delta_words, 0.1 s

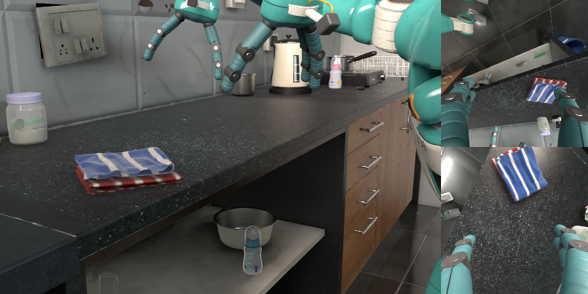R -76 51 987, -27 96 -11, -96 -27 6, 126, tips 0 -75 146, 12 74 146, -12 74 146. L 75 62 707, -20 91 37, -87 1 -49, 126, tips 0 75 145, 12 -74 147, -12 -74 147. Camera 1078, 0 22 97, 100 1 0

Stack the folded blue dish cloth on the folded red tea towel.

done
